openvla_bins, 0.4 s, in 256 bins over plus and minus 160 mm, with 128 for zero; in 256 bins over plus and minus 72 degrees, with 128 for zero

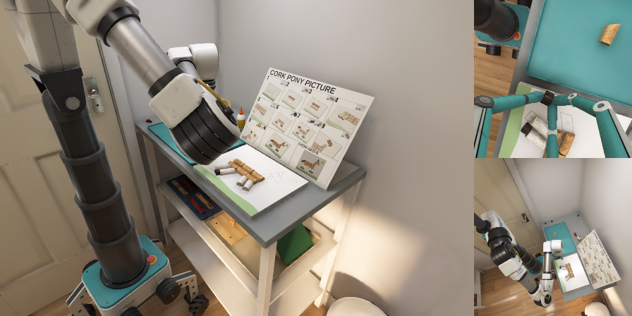R -95 -38 912, -1 84 55, 89 -24 38, 9, tips 0 -23 199, 5 1 200, -4 1 200. Base. Camera 532, 0 -84 -55

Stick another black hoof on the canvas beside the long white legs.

129 156 102 128 137 135 0 128 128 128 128 128 128 128 128 128 128 128 128
